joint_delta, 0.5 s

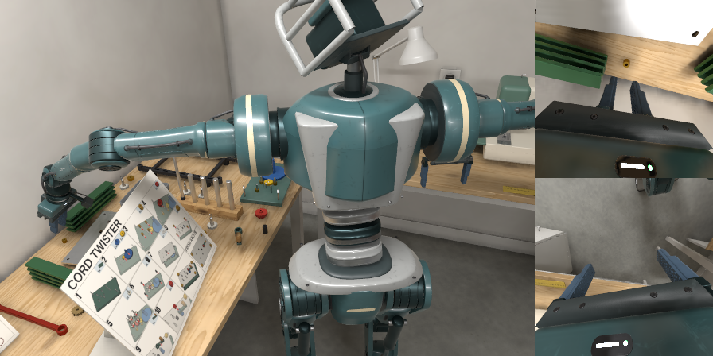R joints 71 88 -97 135 -110 72 -130, 273 -332 94, 0 0 -100, 0 100 0, 110. L joints 70 91 -114 48 112 -39 25, 229 834 67, 12 35 -93, -94 33 0, 25. Torso joints 428. Base. Camera -817 171 869, 84 2 -55, -3 -100 -7

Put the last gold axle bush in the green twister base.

L478479480478551521480500 B500500500
